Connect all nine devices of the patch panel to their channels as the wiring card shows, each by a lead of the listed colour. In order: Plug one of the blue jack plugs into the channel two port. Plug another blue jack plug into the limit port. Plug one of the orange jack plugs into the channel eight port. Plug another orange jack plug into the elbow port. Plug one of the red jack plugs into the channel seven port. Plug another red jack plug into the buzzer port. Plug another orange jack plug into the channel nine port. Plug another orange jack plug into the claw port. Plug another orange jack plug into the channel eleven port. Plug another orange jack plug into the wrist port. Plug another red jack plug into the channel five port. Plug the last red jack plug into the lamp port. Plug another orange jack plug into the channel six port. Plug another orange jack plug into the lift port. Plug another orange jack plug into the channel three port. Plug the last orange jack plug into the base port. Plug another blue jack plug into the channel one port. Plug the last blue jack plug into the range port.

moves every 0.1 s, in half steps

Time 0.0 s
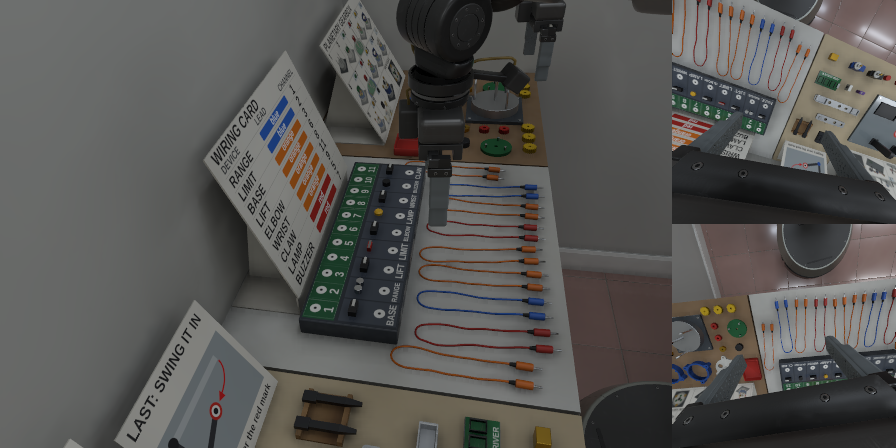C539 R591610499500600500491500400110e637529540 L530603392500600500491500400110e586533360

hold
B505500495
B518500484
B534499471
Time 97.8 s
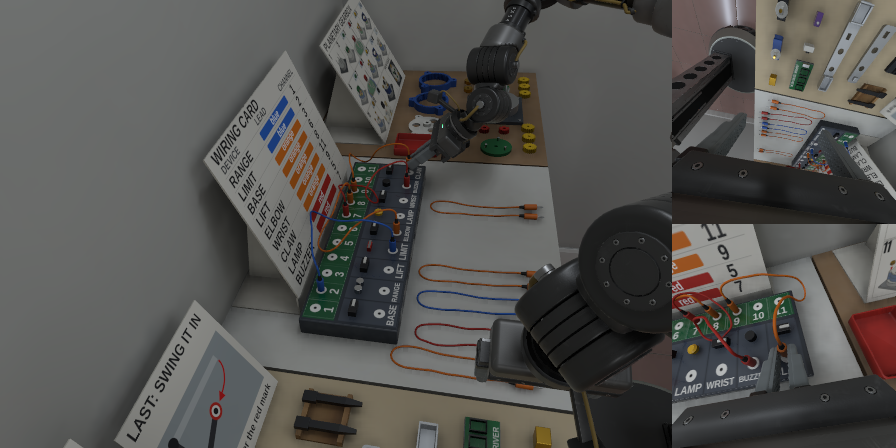C539 R535670514429569516522500598011e605586555 L550626339509591541403500522100e590566269

R503522500
R500524500
R500526500
R500528500
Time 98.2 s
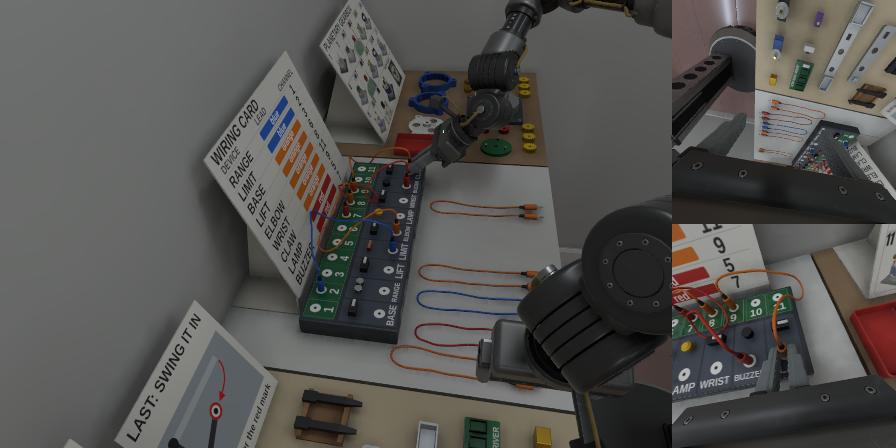C539 R535673514428568516522500598012e606589556 L550626338509591541403500522100e590566269

hold
hold
R500508500
R500498500
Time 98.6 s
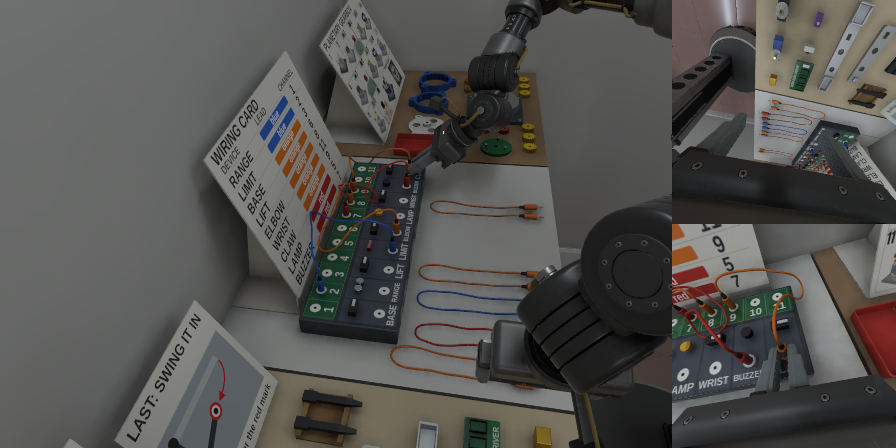C539 R535673514429568516522500598011e606590556 L550627338509591541403500522100e590566269

hold
R500496500
hold
hold
R498502499
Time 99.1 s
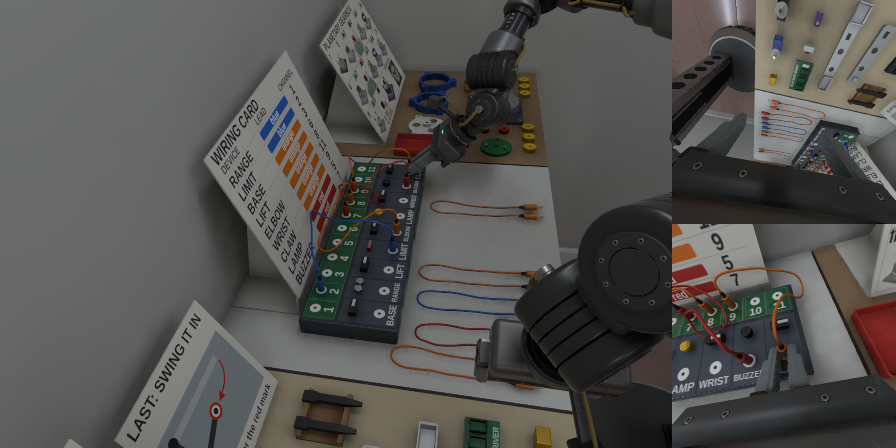C539 R535673514430569516522500598011e605589555 L550626339509591541403500522100e590566269

R498506499500500500513
R500508500
hold
hold
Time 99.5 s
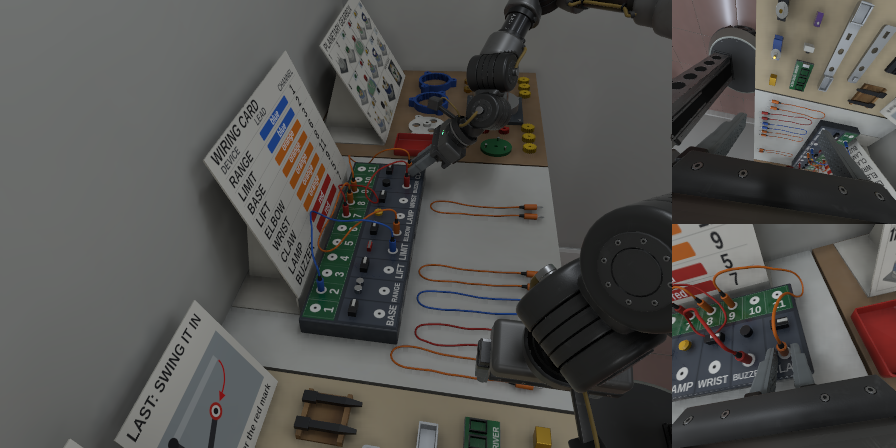C539 R535674514429569516522500598024e605589555 L550626339509591541403500522100e590566269

R501498498
R515476496
R530452492e504460501
R546436486500500497500e498442499
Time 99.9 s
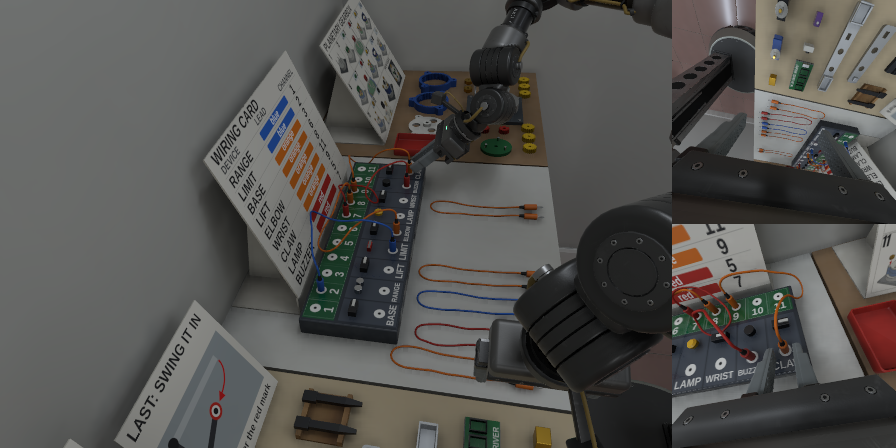C539 R538669513429569516522500598024e606586556 L550627339509591541403500522100e590566269

R558436480499498492500e491428489
R562462475495496479500
R560496474494496467500
R557510472493496461500
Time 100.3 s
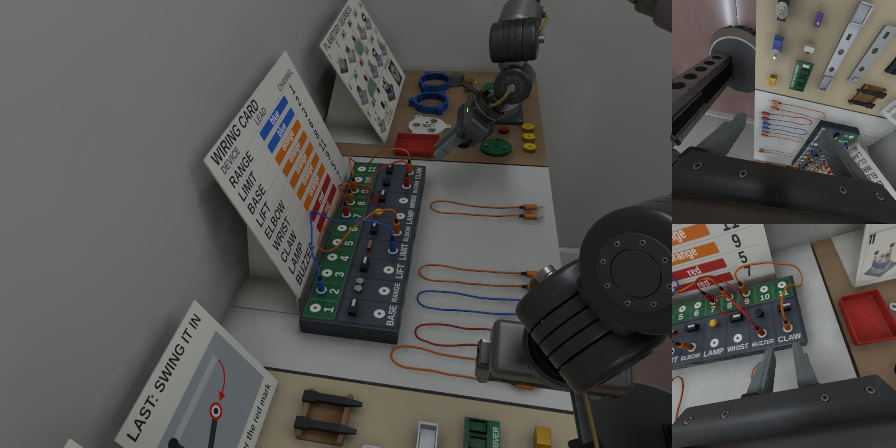C539 R550661508439578512519500598024e604573553 L550626338509591541403500522100e590566269

R558516470495496459497
R559516468493496461500
R560514467493494461500
R559512468495494459500
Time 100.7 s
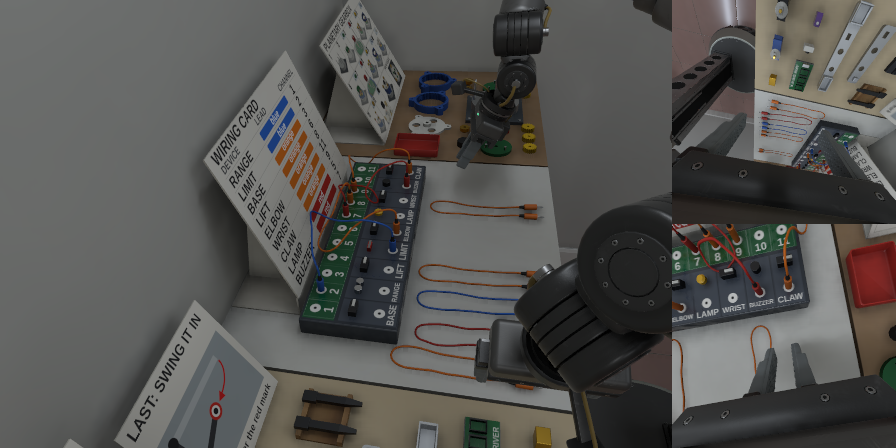C539 R562664502462592506516500599021e600568549 L550626339509591541403500522100e590566269

R559512468495494459500e479482475
R558512470495494459500e481486479
R559512468495494459500e479494481
R559512468495494459500e476500475
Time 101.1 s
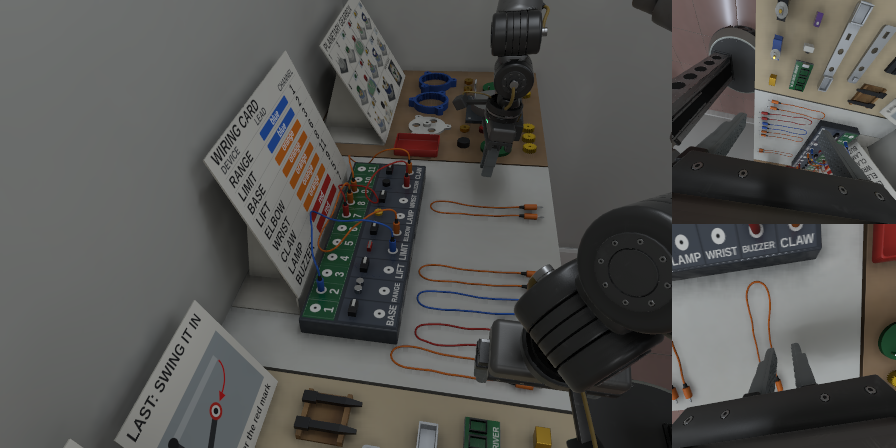C539 R574667496490599501511500599021e596566544 L550627339509591541403500522100e590566269

R558510470496496460500
R558508470496496460500
R558508470495494462500
R555508470497494463500
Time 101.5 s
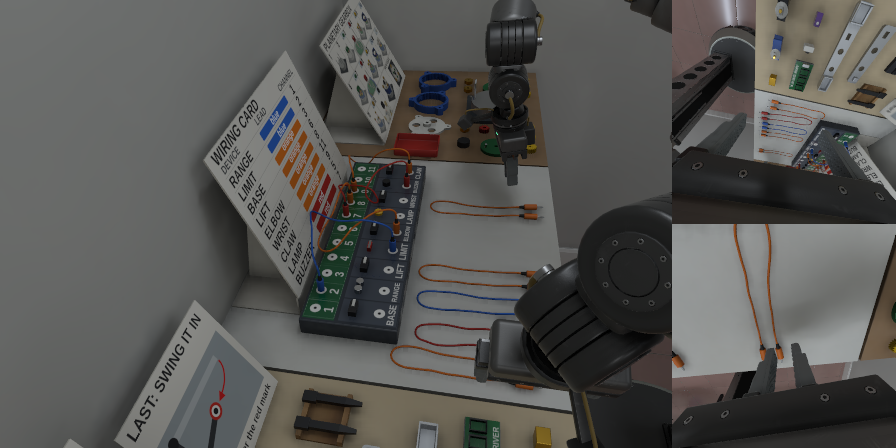C539 R587669489518598499508500600021e591567539 L550627339509591541403500522100e590566269

R550506474497494466500
R539504479498496472500
R529502486499498480500
R516502494500498490500
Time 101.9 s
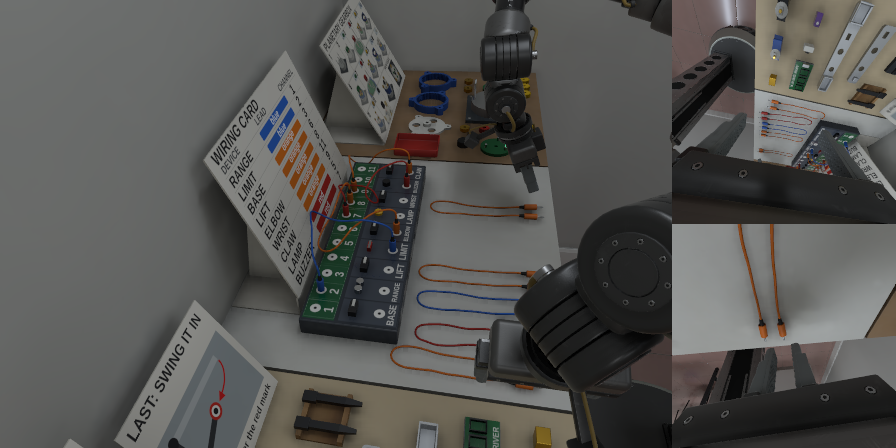C539 R595669485537593499505500600021e586571534 L550627339509591541403500522100e590566269

R507502497
hold
hold
R500506500500502493500
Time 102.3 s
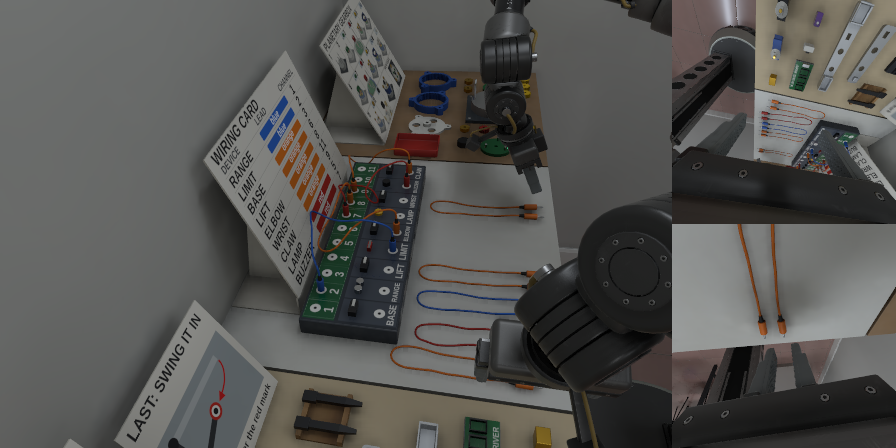C539 R596670484539592499504500600021e586571534 L550626339509591541403500522100e590566269

R500514500499504484500
R499522502499504477500
R499526502497504473500e481528479
R500528500496506470500
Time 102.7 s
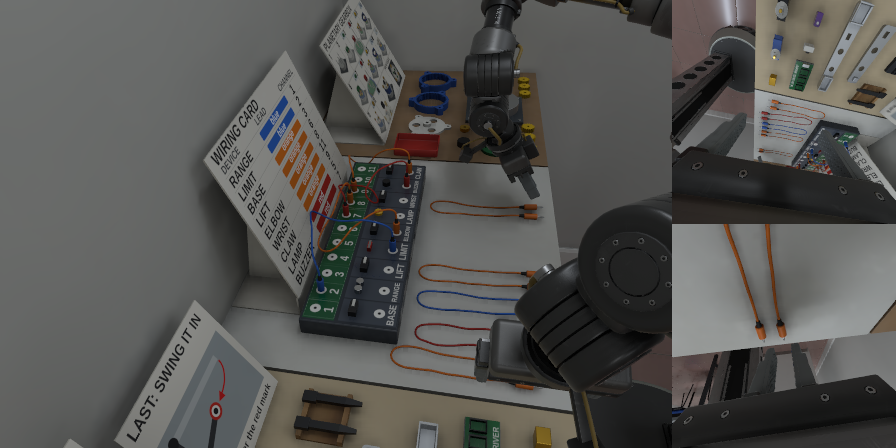C539 R596674485552585496507500600021e583576531 L550626339509591541403500522100e590566269

R500526500498506472500
R499526502499506477500
R497524500498504482500
R500524500498502489500
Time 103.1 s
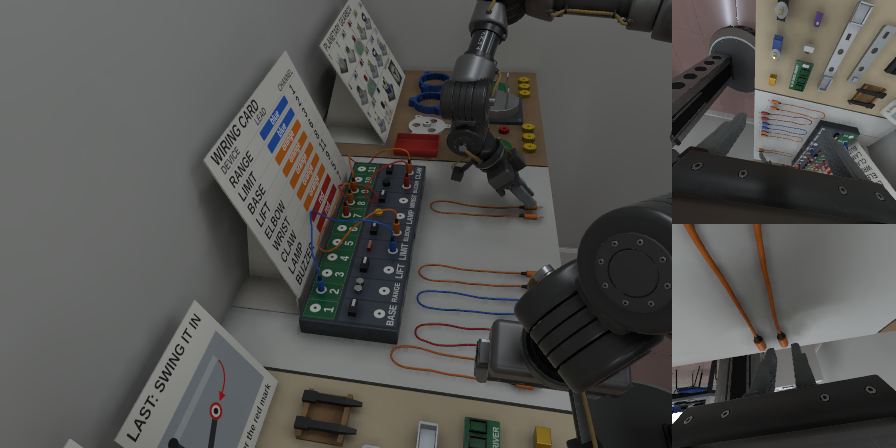C539 R596679485566575493511500599021e579584525 L550627339509591541403500522100e590566269

R502524501
R502518501500500500500
hold
hold
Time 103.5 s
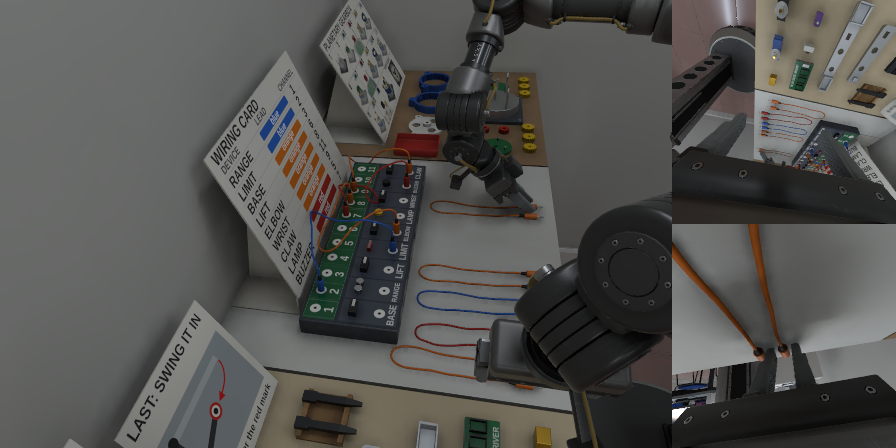C539 R596683485568573492511500599021e578587524 L550626339509591541403500522100e590566269

R500498500500500500479
hold
R500500500
hold
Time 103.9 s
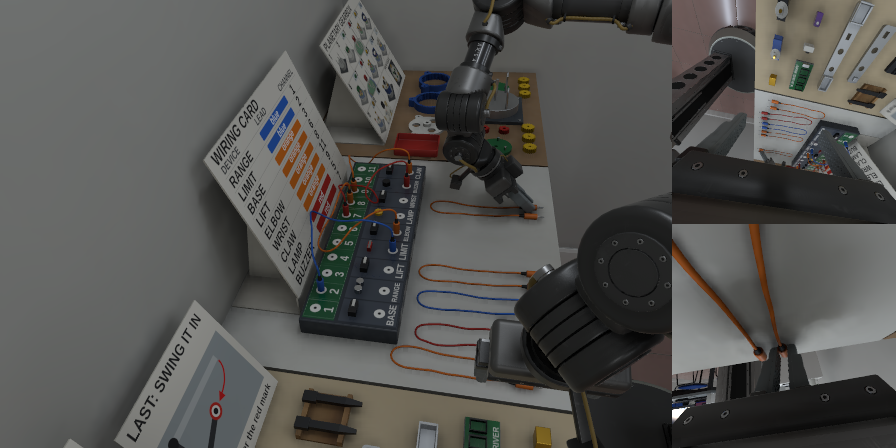C539 R596683485568573492511500599011e578587524 L550626339509591541403500522100e590566269

R500496500
R497478500501498508500
R493456503501496516500
R483438507503494524500
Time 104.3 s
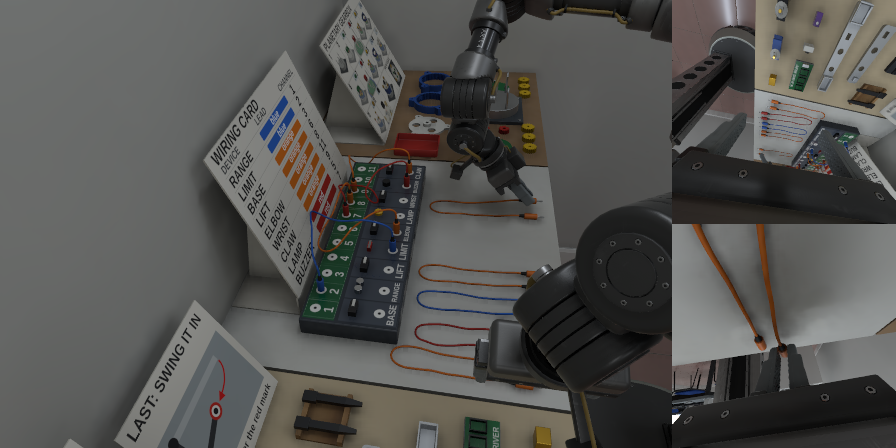C539 R595677485562578494509500600011e579582527 L550627339509591541403500522100e590566269

R474428513502492528500
R455426519502490531500
R438428525503490534500e528414515
R432434527502492536500e532422513
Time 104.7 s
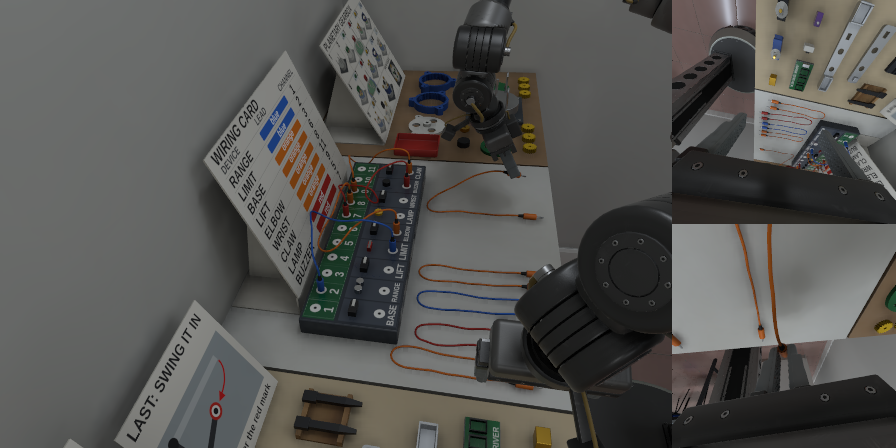C539 R584661489542591499502500600011e585565531 L550627339509591541403500522100e590566269

R430440529500490534500
R429450528499490536500
R428460530501490537500
R429472528499490536500
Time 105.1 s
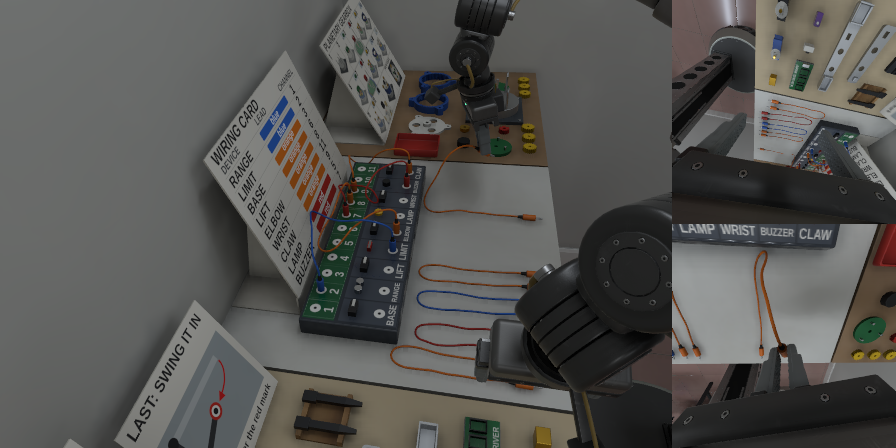C539 R569651495517599501495500600011e592554535 L550626339509591541403500522100e590566269

R429478528499490536500
R429484528498492538500
R429486528498492538500e528496527
R430490526496490537500e528502530
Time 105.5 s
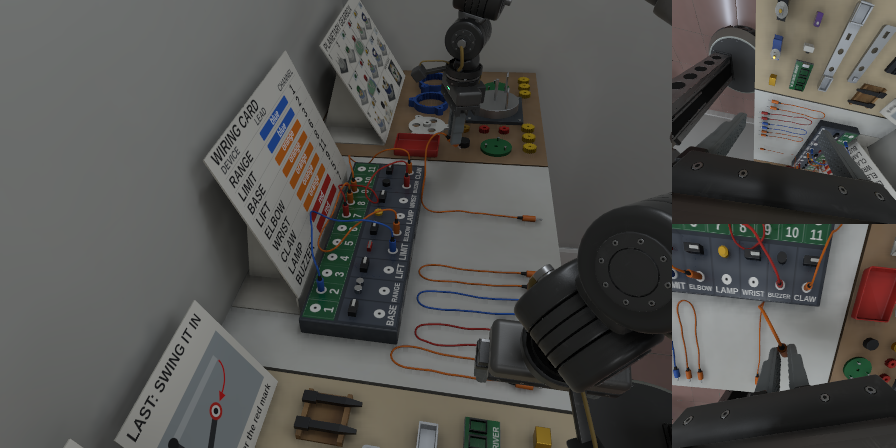C539 R554648501490600499488500599011e598553541 L550626339509591541403500522100e590566269

R428492525495490538500e528510532
R428496525493490537500e529524538
R428498525493490537500e528532540
R430500526493490537500e530538541
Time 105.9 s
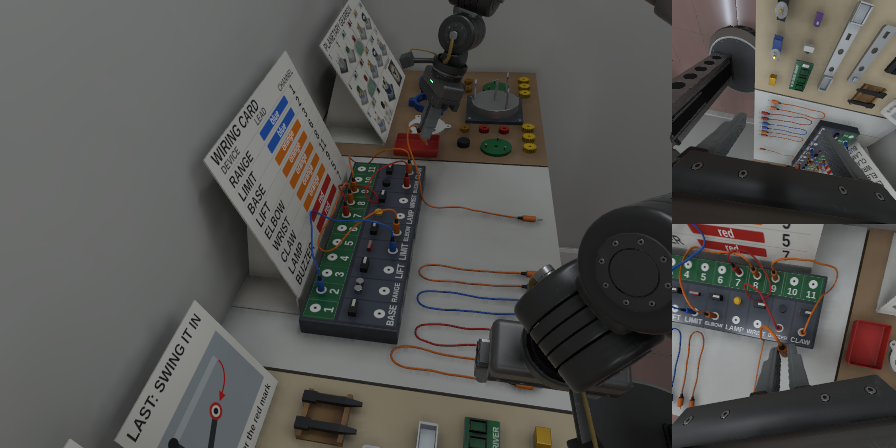C539 R539647506465594493481500598011e603556548 L550626339509591541403500522100e590566269

R431500525492492536500e528540537
R431500525491492537500e529544535
R431500525491490537500
R435500523490490535500
